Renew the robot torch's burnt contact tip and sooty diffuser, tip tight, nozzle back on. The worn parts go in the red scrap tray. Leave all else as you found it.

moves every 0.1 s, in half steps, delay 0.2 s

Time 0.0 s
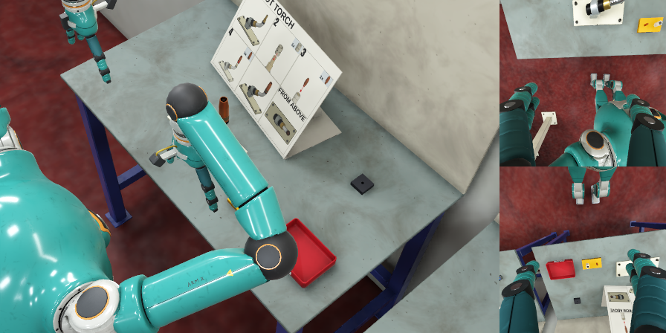C554 R477775439500600500443500582126t500425646i512574647m488574647e515751384 L417759509500600500556500417126t500575645i512426647m488426647e349728515

hold
E496510
E487536
E475569
E466596
E462605
E467593
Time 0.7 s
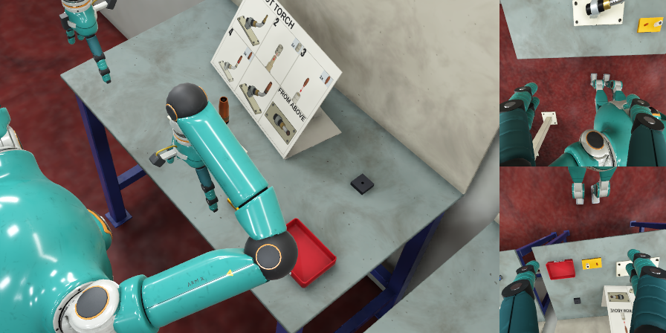C554 R477775439500600500443500582126t500425646i512574647m488574647e515751384 L418759509500600500557500418126t500575645i512426647m488426647e349728515

E478562
hold
hold
hold
hold
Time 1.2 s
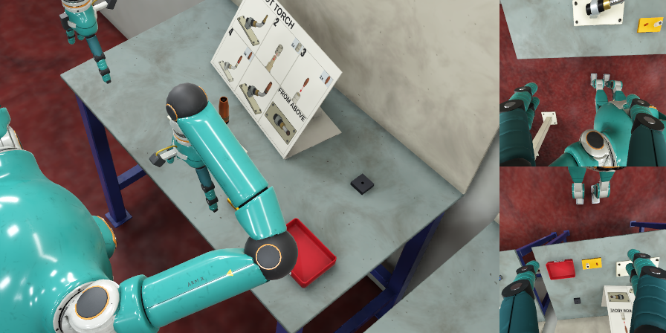C554 R477775439500600500443500582126t500425646i512574647m488574647e515751384 L418759509500600500557500418126t500575645i512426647m488426647e349728515

hold
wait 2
B507503500
B519509500
B533517500
B543522500
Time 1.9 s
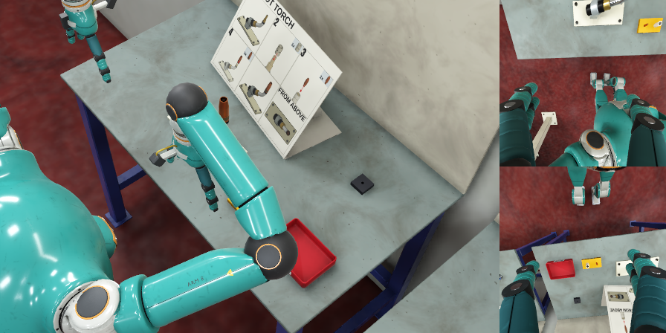C554 R478775441500600500443500582126t500425646i512574647m488574647e517751387 L419759511501600501557500418126t500575645i512426647m488426647e351728518

B550525500
B551525500
B547523499
B537519499
B525513500
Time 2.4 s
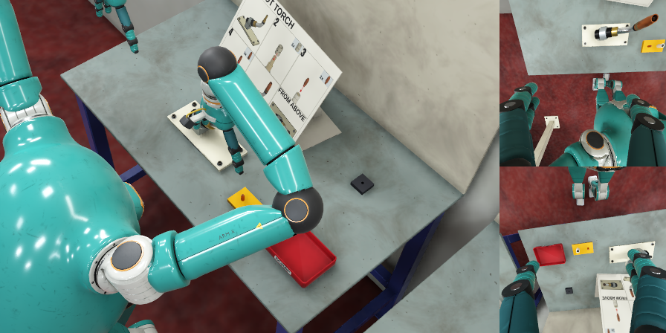C554 R493775467500600500443500582126t500425646i512574647m488574647e530751412 L433759538500600500556500417126t500575645i512426647m488426647e364728543

B511506500
hold
hold
hold
hold
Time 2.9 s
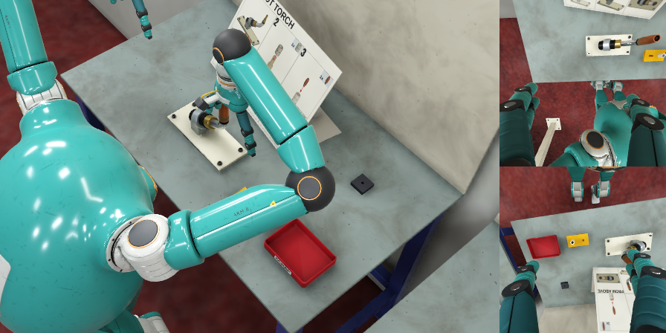C554 R496775473500600500443500582126t500425646i512574647m488574647e534751418 L436759543500600500556500417126t500575645i512426647m488426647e368728549

hold
hold
hold
hold
hold
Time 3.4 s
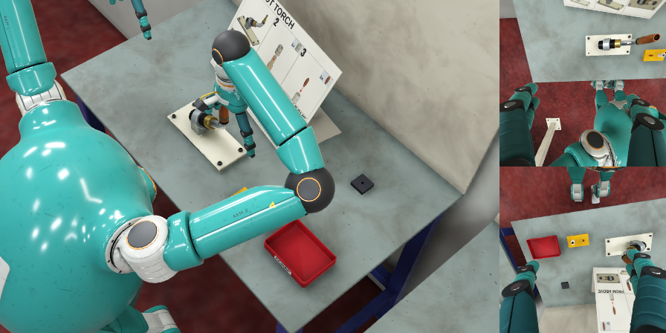C554 R496775473500600500443500582126t500425646i512574647m488574647e534751418 L436759544500600500556500417126t500575645i512426647m488426647e368728549

E501499
E511487
E527469
E537457
E531464
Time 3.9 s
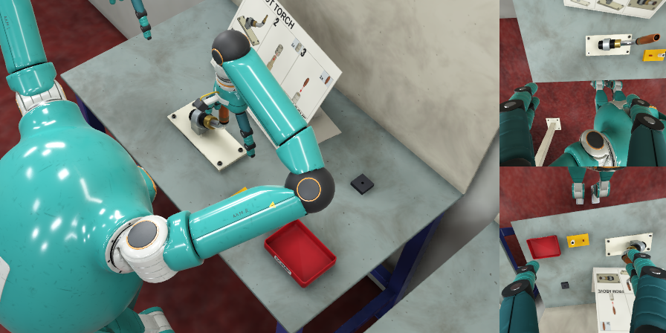C554 R496775473500600500443500582126t500425646i512574647m488574647e534751418 L436759544500600500556500417126t500575645i512426647m488426647e368728549

hold
hold
hold
hold
hold
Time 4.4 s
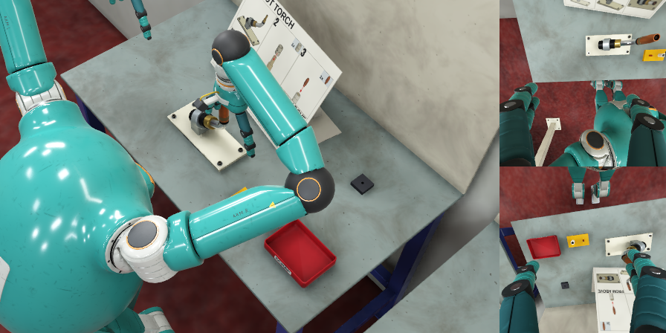C554 R496775473500600500443500582126t500425646i512574647m488574647e534751418 L436759544500600500556500417126t500575645i512426647m488426647e368728549

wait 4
L497498500500498497500
L497496500498496496500
L497496500497496494500e489502498
L497496500496494493500
L496494499497492492500e483504498
L493494499495492490500
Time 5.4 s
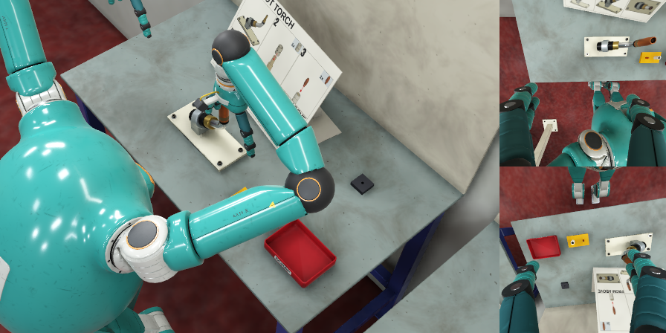C554 R496775473500600500443500582126t500425646i512574647m488574647e534751418 L436758544505600499559496419126t500575645i512426647m488426647e365729549

L493492499495492490500e480508498
L494494500493492490500e480508498
L496492499493490487500e477510498
L496492496491490486500e476514502
L496490496488490486500e477518504
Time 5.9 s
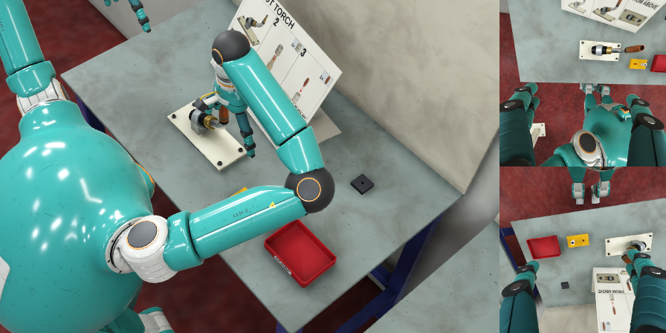C554 R496775473500600500443500582126t500425646i512574647m488574647e534751418 L435756543515599494565486425126t500575645i512426647m488426647e360732549

L496490496487490485500e478520506
L497490494487490485500e478522506
L498488493487490485500e479522508
L500490492484490485500e480524509
L502488489483492484500e482526510
